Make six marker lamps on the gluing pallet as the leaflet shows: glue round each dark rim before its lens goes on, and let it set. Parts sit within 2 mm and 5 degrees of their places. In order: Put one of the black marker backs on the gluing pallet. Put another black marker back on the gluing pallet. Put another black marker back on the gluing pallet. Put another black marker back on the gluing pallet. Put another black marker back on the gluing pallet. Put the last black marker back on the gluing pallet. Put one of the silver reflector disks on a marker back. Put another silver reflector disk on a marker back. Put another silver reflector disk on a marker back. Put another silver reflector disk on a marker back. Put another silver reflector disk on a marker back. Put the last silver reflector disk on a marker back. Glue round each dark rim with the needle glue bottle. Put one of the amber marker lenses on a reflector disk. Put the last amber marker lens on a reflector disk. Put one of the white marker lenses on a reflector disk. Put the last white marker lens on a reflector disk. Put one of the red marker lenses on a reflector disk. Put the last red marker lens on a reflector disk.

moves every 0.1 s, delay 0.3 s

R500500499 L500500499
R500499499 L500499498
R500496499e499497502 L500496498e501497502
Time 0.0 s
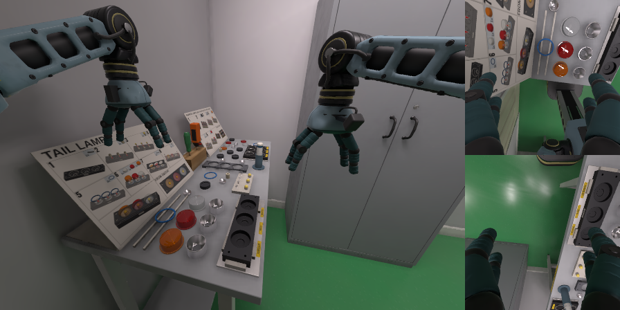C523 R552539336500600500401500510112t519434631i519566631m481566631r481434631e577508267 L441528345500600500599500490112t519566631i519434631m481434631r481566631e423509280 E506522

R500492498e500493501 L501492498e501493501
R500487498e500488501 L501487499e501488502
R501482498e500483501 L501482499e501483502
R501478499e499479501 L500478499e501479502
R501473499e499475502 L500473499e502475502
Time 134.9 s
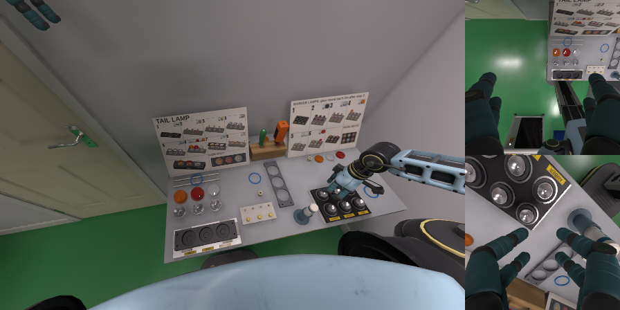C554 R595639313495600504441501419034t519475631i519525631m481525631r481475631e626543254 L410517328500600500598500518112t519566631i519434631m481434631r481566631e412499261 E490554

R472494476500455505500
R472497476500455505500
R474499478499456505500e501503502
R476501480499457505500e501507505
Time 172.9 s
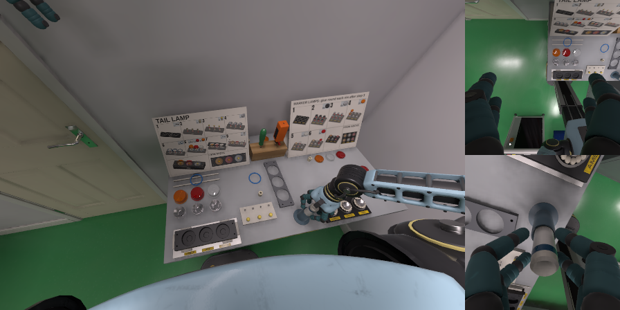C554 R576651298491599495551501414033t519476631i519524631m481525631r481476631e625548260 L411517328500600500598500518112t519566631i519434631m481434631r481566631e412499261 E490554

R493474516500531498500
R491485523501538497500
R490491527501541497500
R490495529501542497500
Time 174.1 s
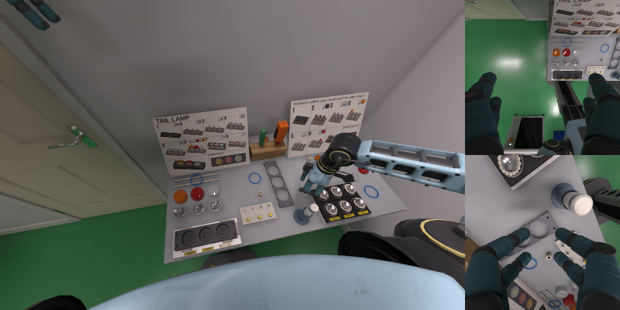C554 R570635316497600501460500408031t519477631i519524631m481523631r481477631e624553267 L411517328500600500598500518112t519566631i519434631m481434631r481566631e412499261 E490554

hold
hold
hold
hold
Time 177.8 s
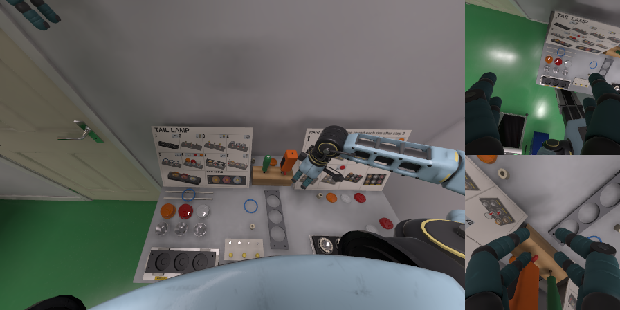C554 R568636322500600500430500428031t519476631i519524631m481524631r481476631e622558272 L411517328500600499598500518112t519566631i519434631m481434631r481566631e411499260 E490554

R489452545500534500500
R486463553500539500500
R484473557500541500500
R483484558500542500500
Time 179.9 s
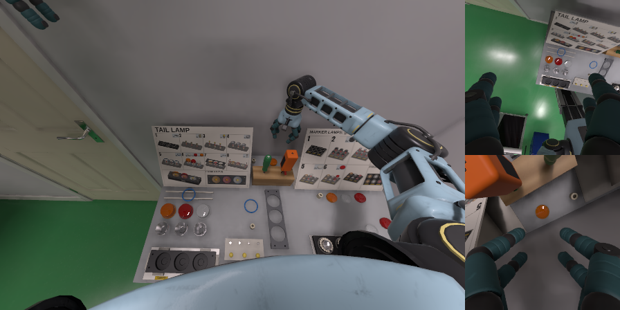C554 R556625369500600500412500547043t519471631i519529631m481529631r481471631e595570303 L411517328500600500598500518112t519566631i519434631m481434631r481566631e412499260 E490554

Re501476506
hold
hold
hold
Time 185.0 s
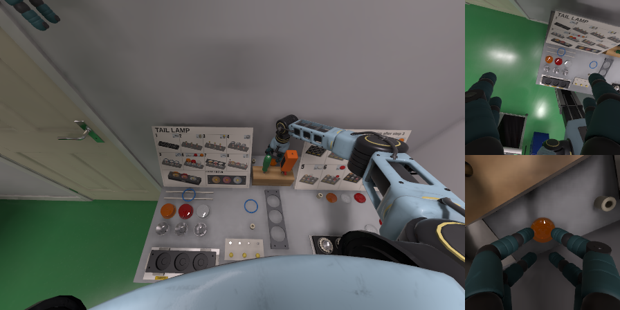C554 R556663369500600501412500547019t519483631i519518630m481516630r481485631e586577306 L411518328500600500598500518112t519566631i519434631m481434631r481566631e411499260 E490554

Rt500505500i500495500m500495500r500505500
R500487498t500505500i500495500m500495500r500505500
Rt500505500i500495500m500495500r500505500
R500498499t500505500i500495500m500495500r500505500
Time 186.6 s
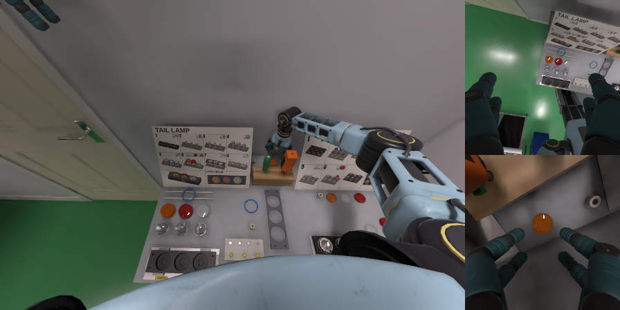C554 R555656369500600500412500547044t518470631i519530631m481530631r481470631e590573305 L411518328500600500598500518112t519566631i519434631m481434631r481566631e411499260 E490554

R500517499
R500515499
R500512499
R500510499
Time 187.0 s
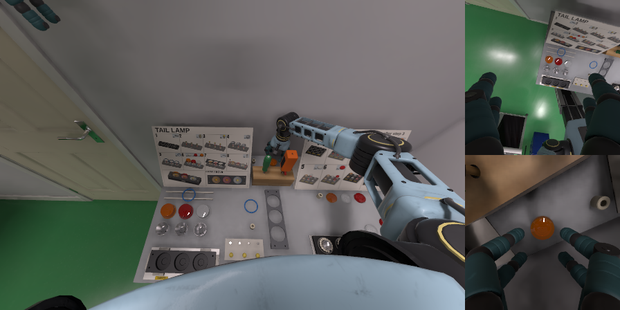C554 R555662369500600500412500547044t518470631i519530631m481530631r481470631e587576305 L411518328500600500598500518112t519566631i519434631m481434631r481566631e411499260 E490554

R500508498
hold
R500503498
hold
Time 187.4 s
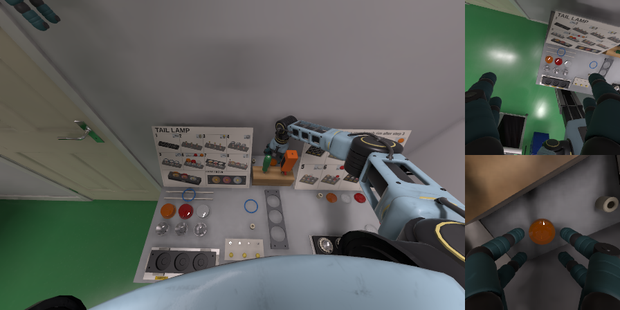C554 R555666369500600500412500547044t518470631i519530631m481530631r481470631e585578306 L411518328500600500598500518112t519566631i519434631m481434631r481566631e411499260 E490554

hold
hold
R500505499
R500512499
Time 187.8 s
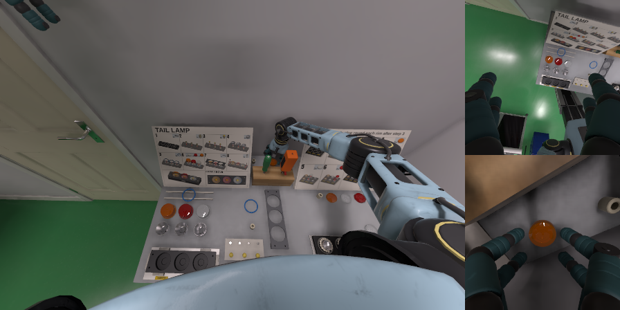C554 R555667369500600500412500547044t518470631i519530631m481530631r481470631e584579306 L411518328500600500598500518112t519566631i519434631m481434631r481566631e411499260 E490554

R500518498
R500520498
R500517498
R500514498
R500508499
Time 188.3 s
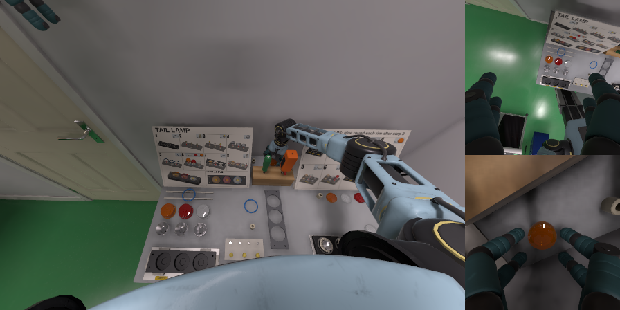C554 R555670369500600500412500547044t518470631i519530631m481530631r481470631e582580306 L411518328500600500598500518112t519566631i519434631m481434631r481566631e411499260 E490554

hold
R500501499
hold
hold
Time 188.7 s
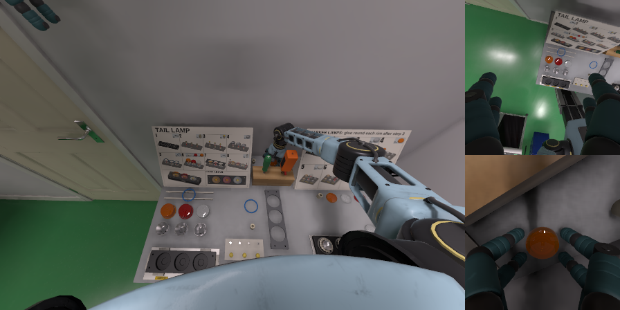C554 R555675369500600500412500547044t518470631i519530631m481530631r481470631e579583306 L411518328500600500598500518112t519566631i519434631m481434631r481566631e412499260 E490554

Rt500505500i500495500m500495500r500505500
hold
hold
Rt500506500i500495500m500495500r500505500
Rt500506500i500495500m500495500r500505500
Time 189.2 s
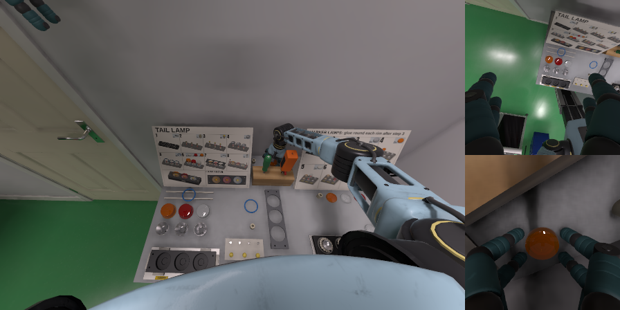C554 R555676369500600500412500547044t518470631i519530631m481529631r481471631e579583306 L411518328500600500598500518112t519566631i519434631m481434631r481566631e412499260 E490554

Ri500495500r500505500
Rt500501500i500495500m500496500r500505500
Rt500502500i500499500m500499500r500501500
Rt500504499i500495499m500496499r500504499
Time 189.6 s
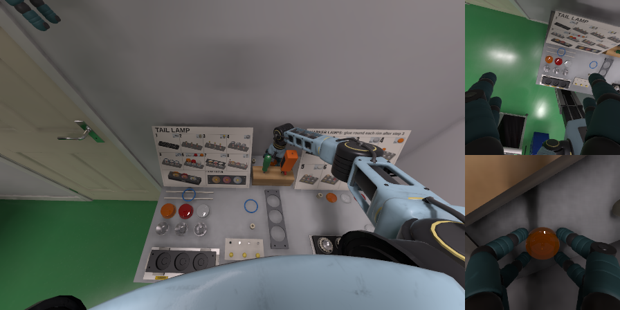C554 R556675369500600500412500547033t518475631i519524631m481523631r481477631e579583306 L411518328500600500598500518112t519566631i519434631m481434631r481566631e412499260 E490554

Ri500496499
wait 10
R500499498
R500497498
R500493498
R500488499
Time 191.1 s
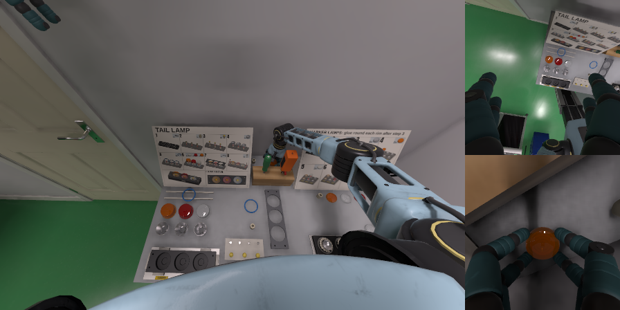C554 R555675369500600500412500547030t518477631i519523631m481522631r481479631e579583306 L411518328500600500598500518112t519566631i519434631m481434631r481566631e412499260 E490554

R501481499
R500475499
R500469498
R500466498
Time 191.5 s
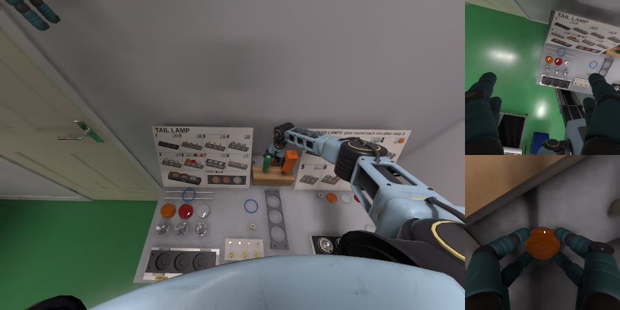C554 R555674369500600500412500547030t518477631i519523631m481522631r481479631e580582305 L411518328500600500598500518112t519566631i519434631m481434631r481566631e412499260 E490554

R500464499
R500463499
R500461499
R500459498
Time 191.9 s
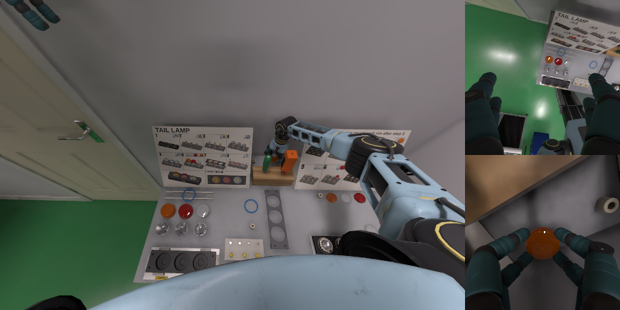C554 R555665369500600500412500547030t518477631i519523631m481522631r481479631e585578305 L411518328500600500598500518112t519566631i519434631m481434631r481566631e411499260 E490554

R500457499
R500456498
R500454499
R500453498
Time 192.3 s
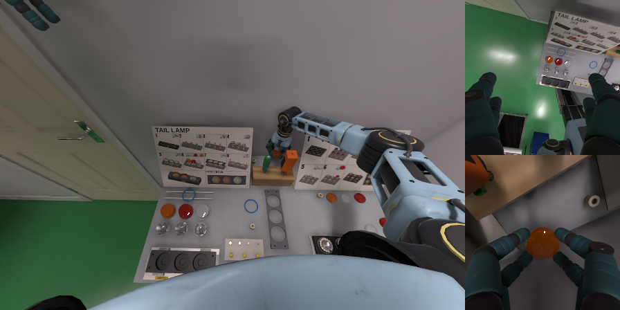C554 R555653369500600501412500547030t518477631i519523631m481522631r481479631e590573305 L411518328500600500598500518112t519566631i519434631m481434631r481566631e411499260 E490554

R500450499
R500448498
R502446495499496500500
R506446490499491500500
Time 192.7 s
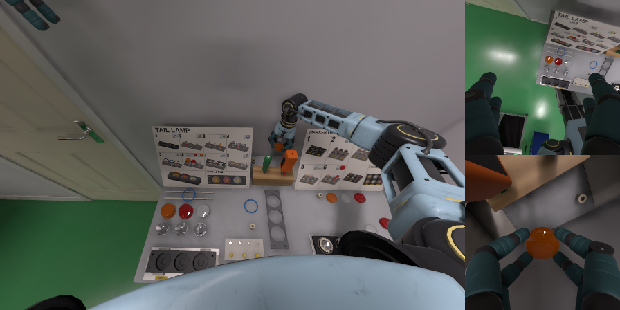C554 R555639369500600501412500547030t518477631i519523631m481522631r481479631e594568304 L411518328500600500598500518112t519566631i519434631m481434631r481566631e411499260 E490554

R514452479500482500500
R523462467500474500500
R531474456500468500500
R535486448499464500500
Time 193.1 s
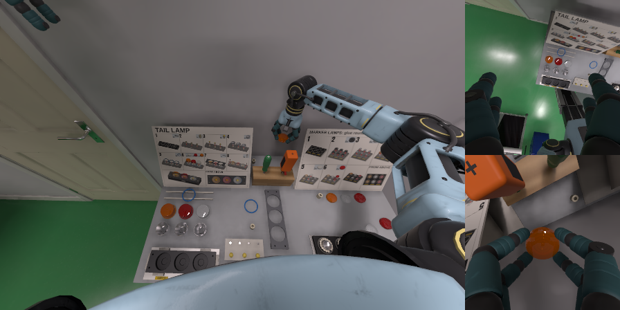C554 R556623367500600500410500543030t518477631i519523631m481522631r481479631e598562303 L411518328500600500598500518112t519566631i519434631m481434631r481566631e412499260 E490554

R539497443499462500500
R540506440499462499500
R541514438498461499500
R539521437498462500500
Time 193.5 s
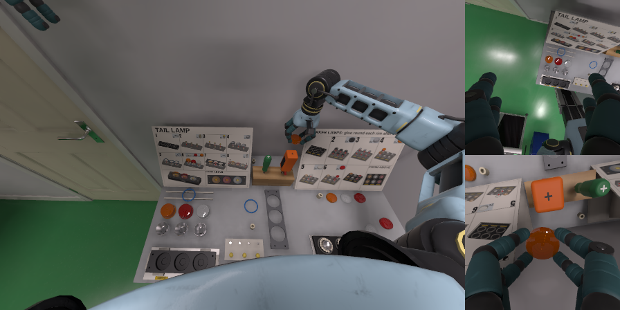C554 R565615355500600501401500512030t518477631i519523631m481522631r481479631e609558294 L411518328500600500598500518112t519566631i519434631m481434631r481566631e411499260 E490554

R536530437498462500500
R532537438499463500500
R527542439499464500500
R522545440499465500500e509488459
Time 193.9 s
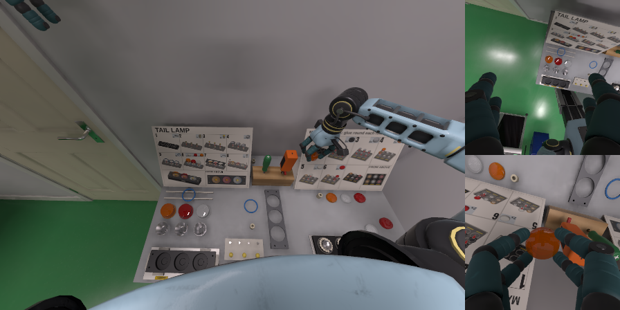C554 R577619337500600501404500472030t518477631i519523631m481522631r481479631e620555277 L411518328500600500598500518112t519566631i519434631m481434631r481566631e411499260 E490554

R518547441499465500500e505489465
R515548441499465500500e503490471
R511548439500464500500e502490474
R508546437500463500500
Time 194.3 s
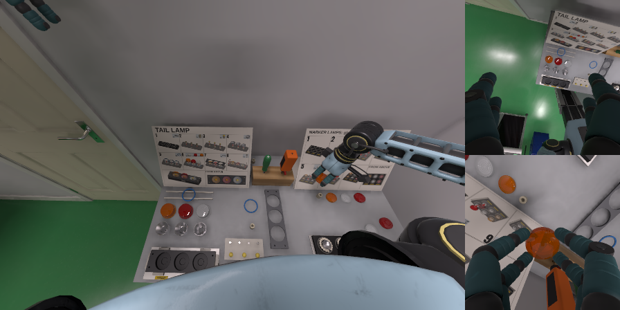C554 R586632319500600500422500438030t518477631i519523631m481522631r481479631e625550261 L410518328500600500598500518112t519566631i519434631m481434631r481566631e411499261 E490554

R505542434500461500500
R502538432500461500500
R500531429500464500500
R498525430500468500500
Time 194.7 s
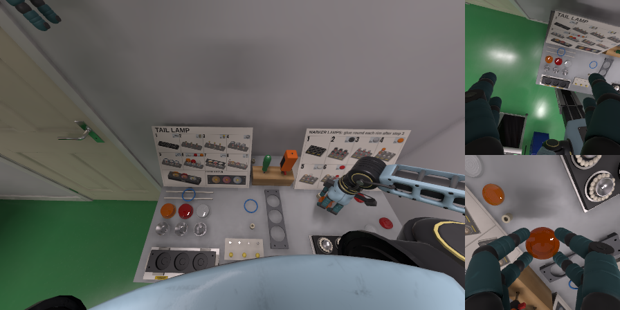C554 R590647301500600500451500413030t518477631i519523631m481522631r481479631e626547252 L410518328500600500598500518112t519566631i519434631m481434631r481566631e411499261 E490554

R497520438499476500500
R497517450499484500500
R498512467499491500500
hold
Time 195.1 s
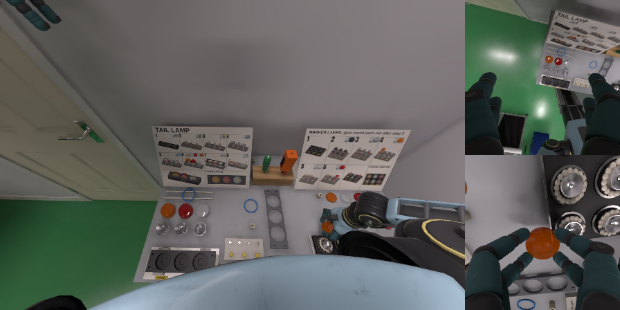C554 R590658280500600501487501401030t518477631i519523631m481522631r481479631e626543248 L410518329500600500598500518112t519566631i519434631m481434631r481566631e411499261 E490554

hold
hold
hold
hold
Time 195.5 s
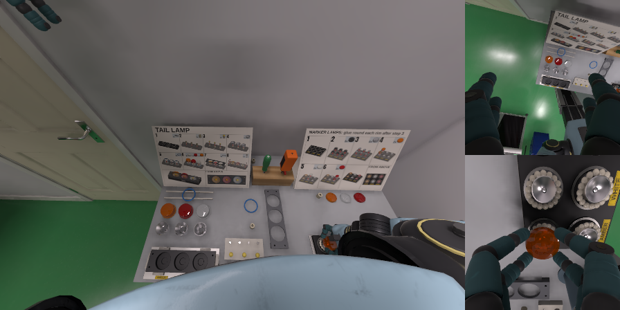C554 R590661270500600500498500400030t518477631i519523631m481522631r481479631e626543248 L410518329500600500598500518112t519566631i519434631m481434631r481566631e411499261 E490554

R499505499
R499510499
R499512500
R499511500
R499509499
R500508498
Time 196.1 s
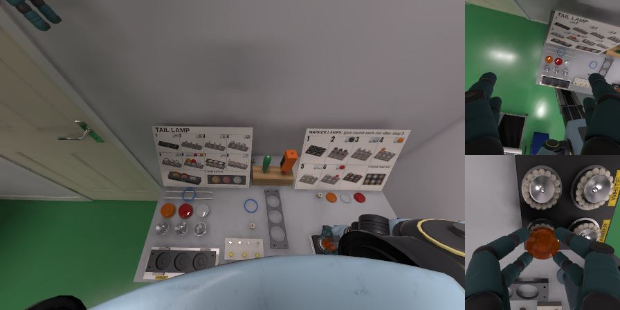C554 R589663270500600500498500400030t518477631i519523631m481522631r481479631e626544249 L410518329500600500598500518112t519566631i519434631m481434631r481566631e412499261 E490554

hold
R500503499
hold
hold
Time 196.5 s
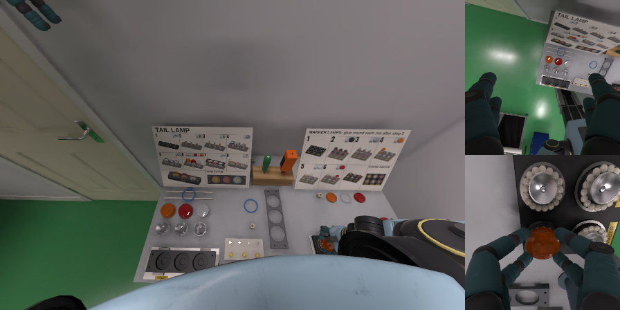C554 R589666270500600500498500400030t518477631i519523631m481522631r481479631e626546251 L410518329500600500598500518112t519566631i519434631m481434631r481566631e411499261 E490554

hold
Rt500501500i500498500m500498500r500502500
Rt500499500i500499500m500499500r500499500
Rt500498500i500502500m500502500r500498500
Rt500496500i500504500m500504500r500495500
Rt500494500i500507500m500507500r500492500
Rt500496500m500507500r500494500
Ri500503500m500504500
